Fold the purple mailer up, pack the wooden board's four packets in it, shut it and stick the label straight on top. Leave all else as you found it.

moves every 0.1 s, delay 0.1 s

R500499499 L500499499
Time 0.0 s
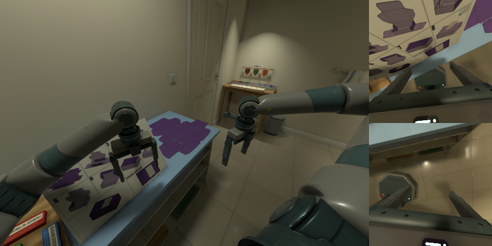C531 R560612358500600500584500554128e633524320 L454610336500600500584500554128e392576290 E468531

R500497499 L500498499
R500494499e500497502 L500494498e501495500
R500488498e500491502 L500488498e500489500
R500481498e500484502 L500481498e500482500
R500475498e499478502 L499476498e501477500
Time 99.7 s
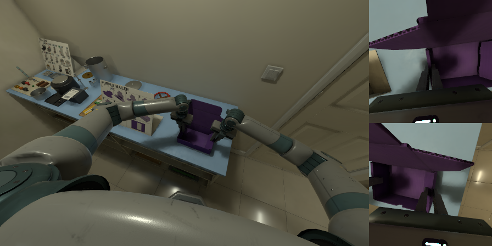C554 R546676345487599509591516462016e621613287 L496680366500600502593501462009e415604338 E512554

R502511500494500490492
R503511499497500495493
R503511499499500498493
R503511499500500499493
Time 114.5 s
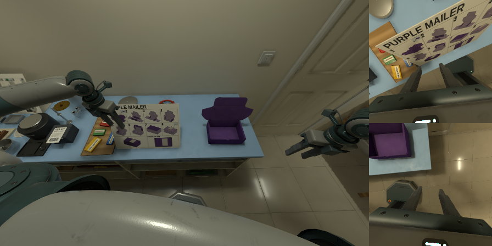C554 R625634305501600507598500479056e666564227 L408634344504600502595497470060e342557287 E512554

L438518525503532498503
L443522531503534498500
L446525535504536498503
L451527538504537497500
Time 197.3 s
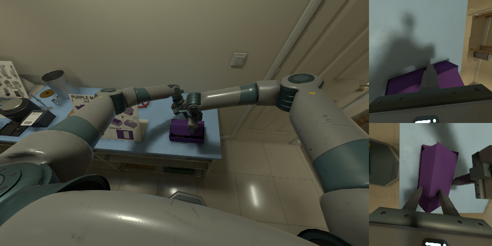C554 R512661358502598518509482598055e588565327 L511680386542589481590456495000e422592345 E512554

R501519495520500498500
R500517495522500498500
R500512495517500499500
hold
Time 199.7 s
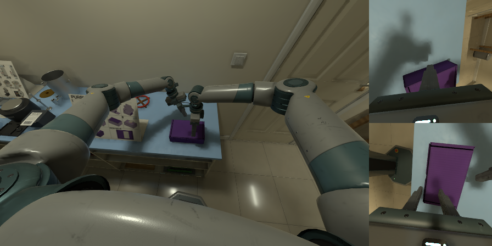C554 R516662353499599487511513598054e589567326 L500670392542589481590456495000e415586345 E512554

R552460479503539498500e560470478 L446465497
R555466475503543498500e563473472 L445467494500500501514
R557473471503545498500 L445467490502501504500
R559478468503545498504 L447467484504502507526
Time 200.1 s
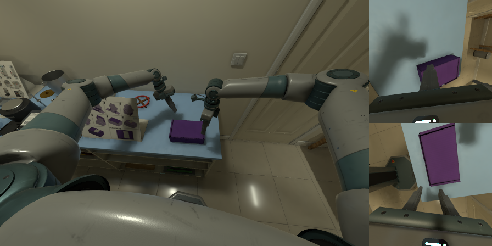C554 R531648347496600492547509588054e608556320 L482659392542589481590456495000e399579342 E512554

R559482466503545498500 L456468472507503510500
R559483465504545498500 L467469460509503512512
R559484465504545498497 L481472448509503514500
R559484465504544498500e550490450 L491474441509504514512e478475489
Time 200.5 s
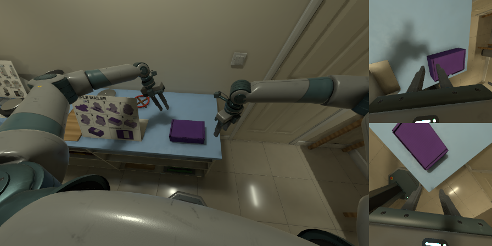C554 R550641337496600499584504554058e629551307 L467648385533593487593465491038e383570336 E512554

R559484466503544498500e548490447 L497476438509504514500
R557484468503543498500e543491447 L499478438509504514506
R548487473503537498500e533494455 L500479437509503514500
R537490478502529498500 L502480439509503513500
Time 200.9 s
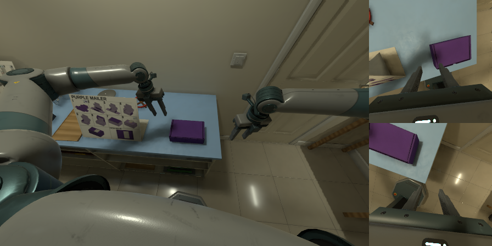C554 R569637327498600505600501507055e645548290 L464641367518598496597482484056e376563332 E512554

R523493486501518499504 L501483448508503511500
R513496492500510499500 L500487460506503509500
R505498497500504500497 L500492474503502506500
L500495485
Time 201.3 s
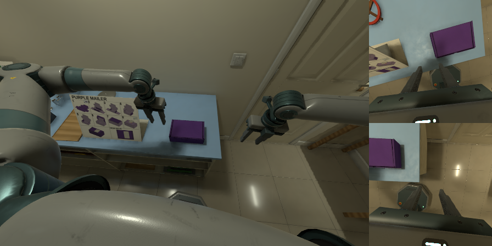C554 R579634322501600507598500481059e652548280 L464635350505600506598497480056e377560334 E512554

L500498493500500502500
hold
R500499498
L500499498
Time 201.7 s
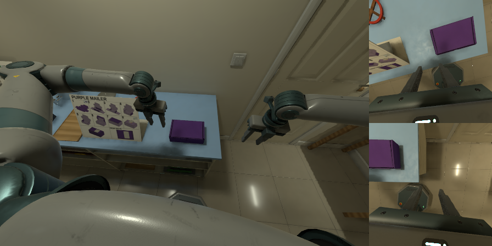C554 R579634322501600507598500479056e652548279 L464634346501600507598500479056e379559335 E512554

hold
hold
hold
hold
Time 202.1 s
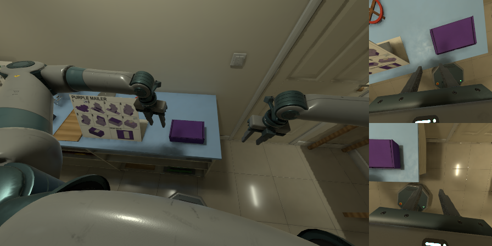C554 R579634322501600507598500479056e652548279 L464634346501600507598500479056e379559335 E512554

R499499499 L499499499
R498500500
hold
L499500499
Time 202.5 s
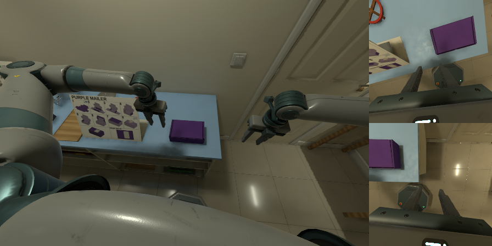C554 R579634322501600507598500479056e652548279 L464634346501600507598500479056e379559335 E512554

hold
hold
R500499498 B500502501
B500507503
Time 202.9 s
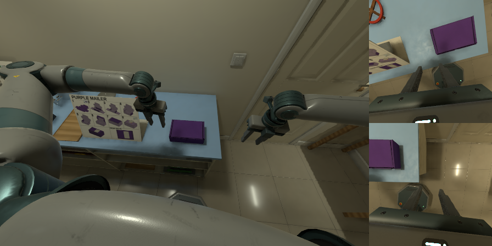C554 R579635322501600507598500479056e652548280 L464634346501600507598500479056e379559335 E512554

B499514507
R497498500500500499500 B498523511
B497531515
B497538518
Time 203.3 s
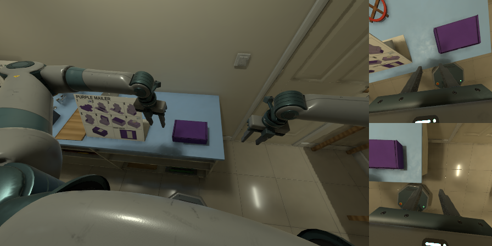C554 R578635322501600507598501479056e650548280 L463634346501600507598501479056e377559335 E512554

B496544522
B495550525
B495556527
R499499498 B495561529
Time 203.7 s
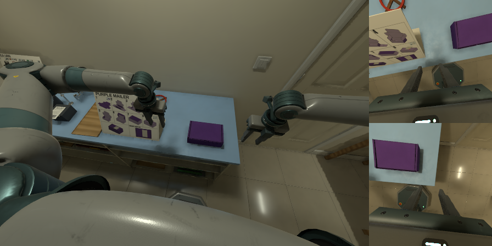C554 R579635322502600507598500479056e651548280 L464634346501600507598500479056e378559335 E512554

B494565532
B493568534
L498499499 B492571535
B492573535
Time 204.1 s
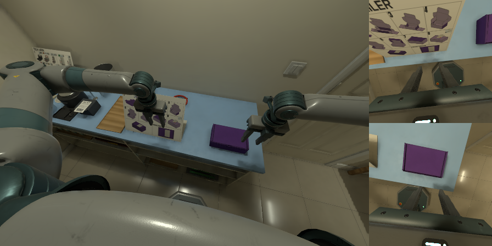C554 R579635322502600507598500479056e651548280 L464634346501600507598500479056e378559335 E512554

B493574536
B493573536
B493572536
B493570535
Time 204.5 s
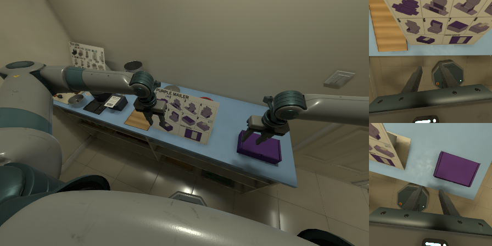C554 R579634322502600507598500479056e652548280 L464634346501600507598500479056e379559335 E512554

B493568533
B493564531
B494560529
B495555527
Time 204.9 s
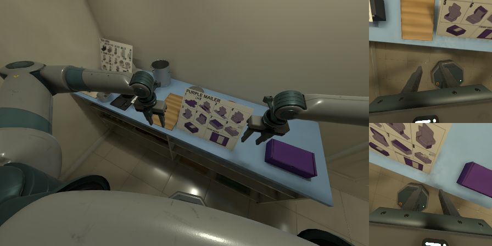C554 R579634321502600507598499479056e652548280 L464634346501600507598500479056e379559335 E512554

B496549524
B496542521
B497536518
B498529514
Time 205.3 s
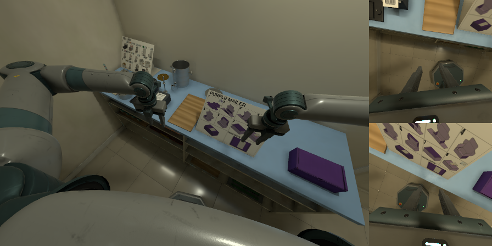C554 R580634322502600507598499479056e653548280 L465634346502600507598500479056e380559335 E512554

B498521510
B499513507
hold
hold
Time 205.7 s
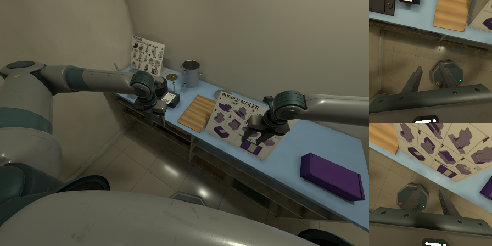C554 R580634322502600507598499479056e653548280 L465634346502600507598500479056e380559335 E512554

hold
L498506518502503501495
L492514537505507503490
L490519551513516506500
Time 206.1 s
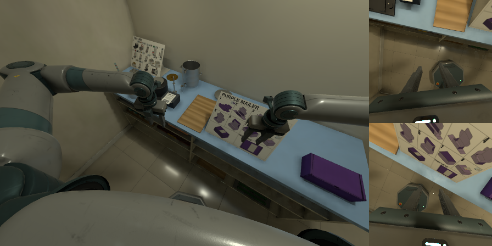C554 R579635322502600507598500479056e651548280 L464635347501600507598501479053e378559335 E512554

L491520556521526510495
L493519556527533513500e511507506
L495519556530537515495e508508504
L495517556531538516500e504510501
